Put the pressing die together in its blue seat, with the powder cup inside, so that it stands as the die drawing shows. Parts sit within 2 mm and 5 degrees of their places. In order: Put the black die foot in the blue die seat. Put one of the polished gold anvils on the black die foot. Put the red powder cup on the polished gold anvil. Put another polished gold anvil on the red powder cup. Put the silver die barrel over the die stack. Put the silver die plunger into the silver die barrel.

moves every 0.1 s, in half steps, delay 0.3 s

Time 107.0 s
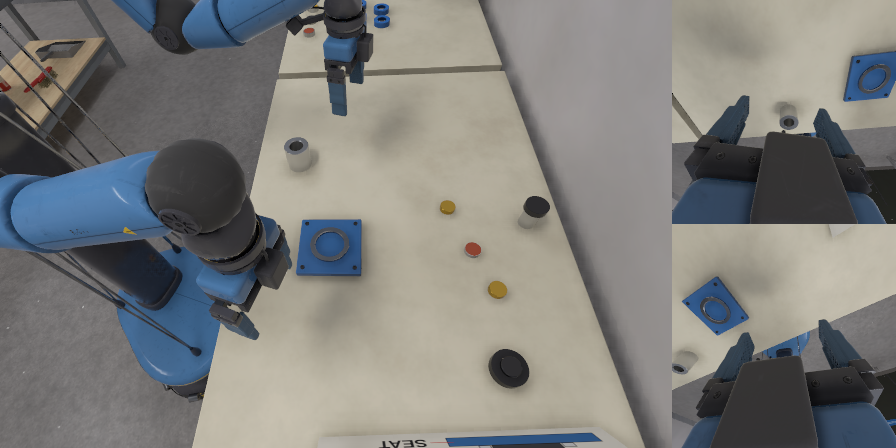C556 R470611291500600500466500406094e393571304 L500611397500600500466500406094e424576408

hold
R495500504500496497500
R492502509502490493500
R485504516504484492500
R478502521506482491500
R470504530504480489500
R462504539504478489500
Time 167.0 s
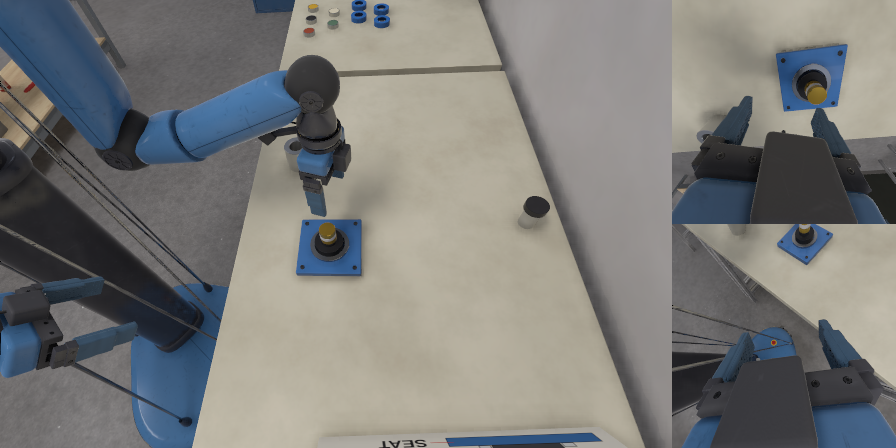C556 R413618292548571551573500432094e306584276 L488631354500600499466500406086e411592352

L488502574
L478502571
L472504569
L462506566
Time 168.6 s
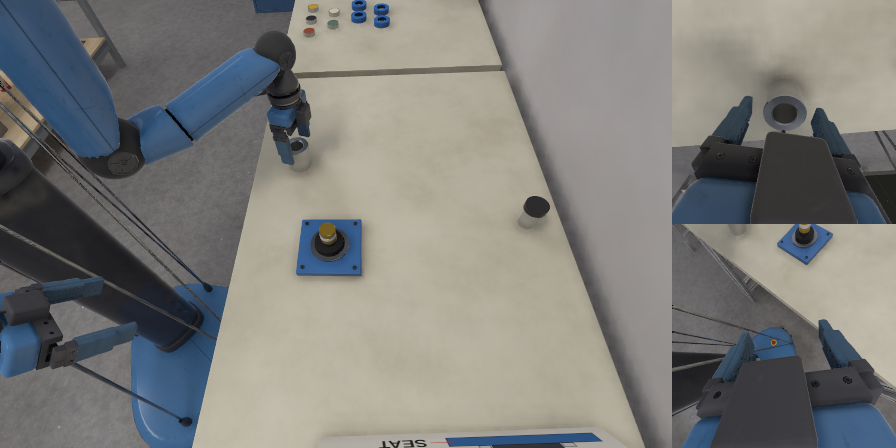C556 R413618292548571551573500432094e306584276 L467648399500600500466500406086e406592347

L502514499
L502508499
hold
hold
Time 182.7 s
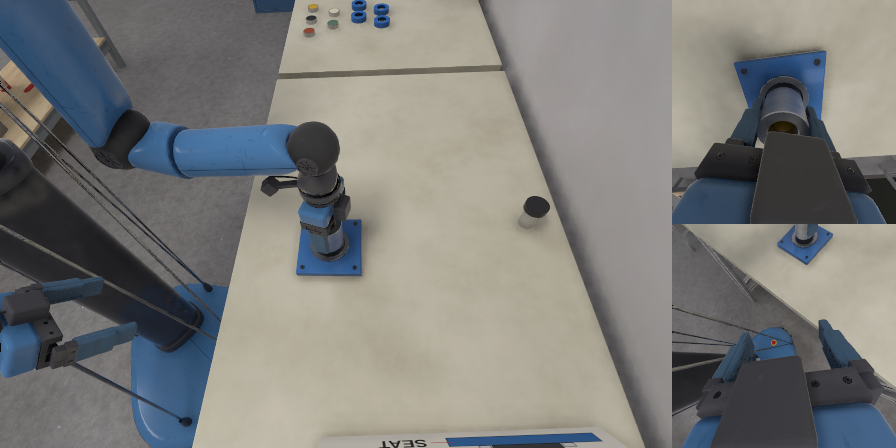C556 R412618292548571551573499432094e306584276 L487646337500600500466500406058e409592353

hold
hold
hold
L500490500
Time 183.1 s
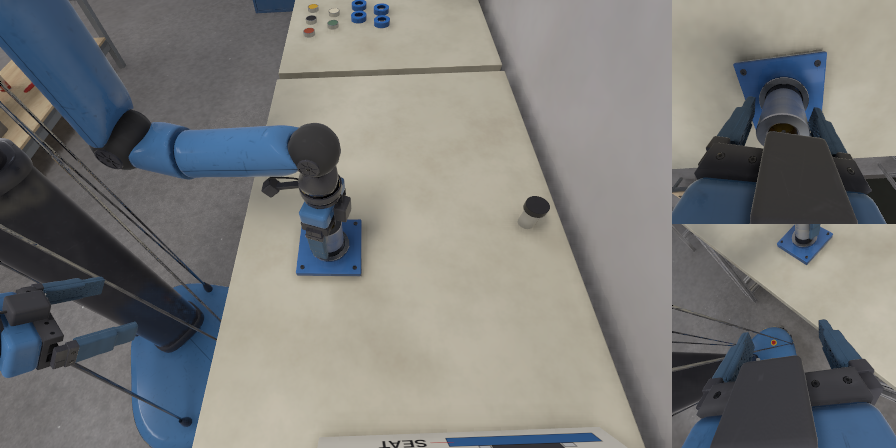C556 R413618292548571551573500432094e306584276 L487647337500600500466500406078e409592353

L500482500499500498500
L500474500
L500466500500500497500
L502454499499500496500
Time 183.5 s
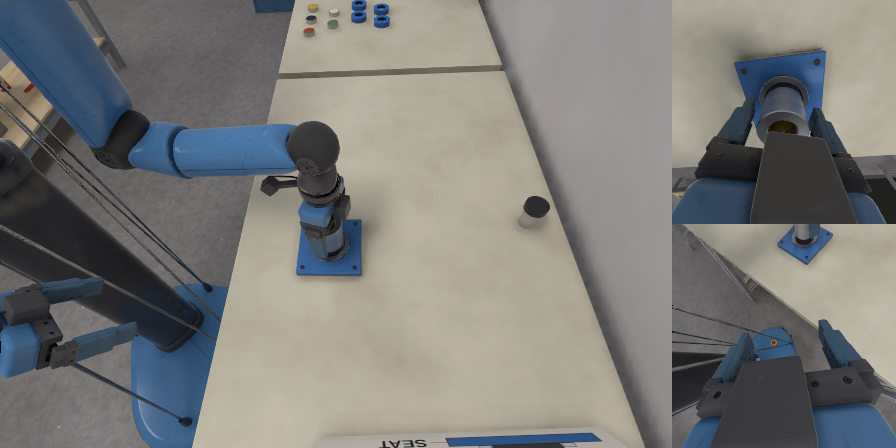C556 R413618292548571551573500432094e306584276 L487645337501600500466500406078e409592353

L502446499498500497500
L509436498498500497500
L520434497
L546458498500500497500
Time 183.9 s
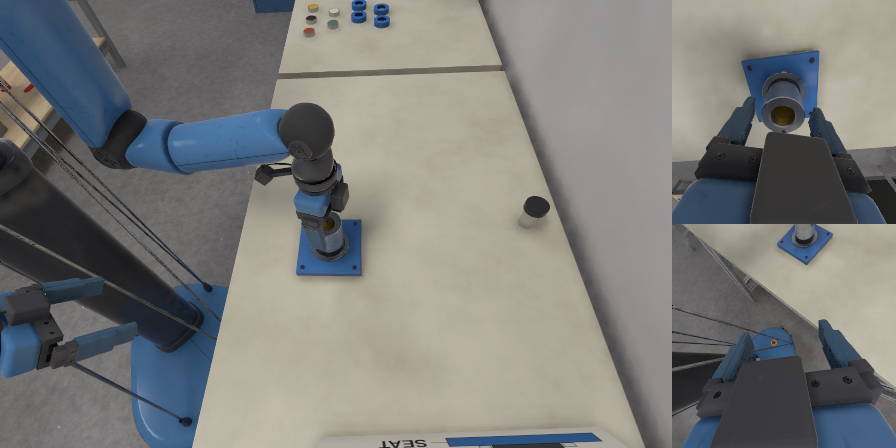C556 R413618292548571551573500432094e306584276 L487635337504600499466500406078e408592353

L572484499499500496500
L584498502
L588502504498500497500
L590504503499500496500
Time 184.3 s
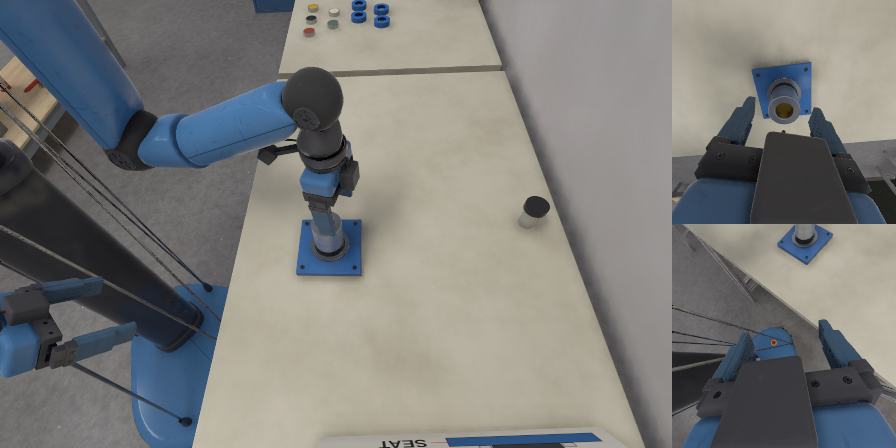C556 R413618292548571551573499432094e306584276 L497626336506600498466500406078e418592351

L588504501499500496494
L588502501498500494500
L588502504498500494500
L589502506498500494500
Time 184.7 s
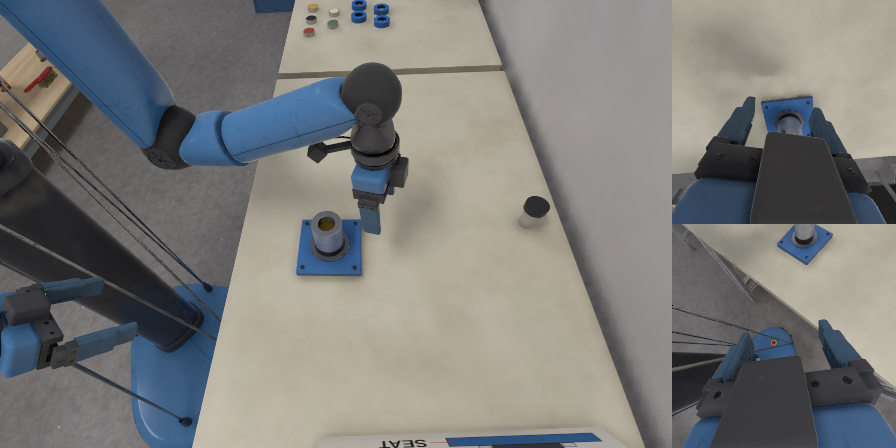C556 R413618292548571551573500432094e306584276 L517627337508600497466500406078e435589349

L588502507
L581502504499500496500
L572504503498500494500
L562504503
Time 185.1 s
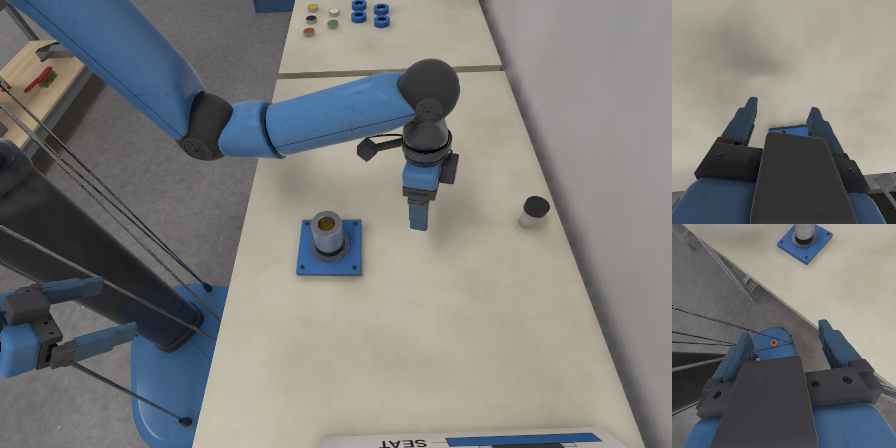C556 R413618292548571551573500432094e306584276 L536628338511599495466500406072e451583348

L555502504499500496500
L546500501499500496500
L537500500499500496500
L528502501
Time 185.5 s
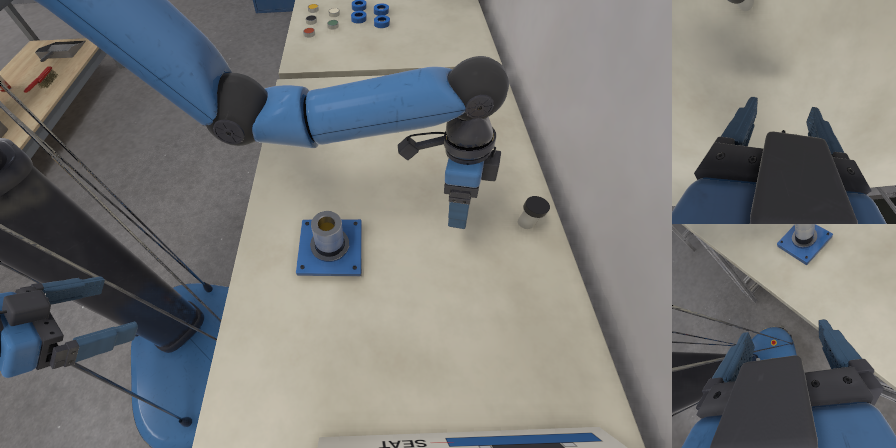C556 R413618292548571551573500432094e306584276 L549628338514599495466500406072e460578348

L518502501500500497500
L508500501
hold
hold
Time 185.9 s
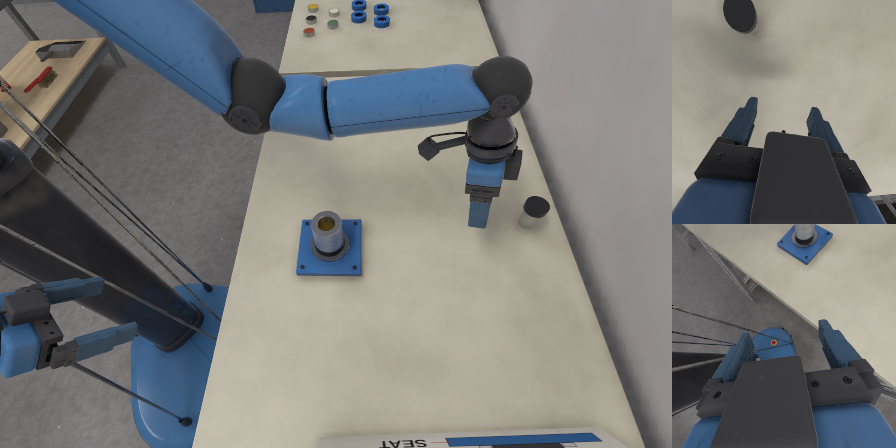C556 R413618292548571551573500432094e306584276 L557629339516599494466500406072e468572348

B501501500
B505508500
B512520500
B520532500
L511512504498500501500 B526541500
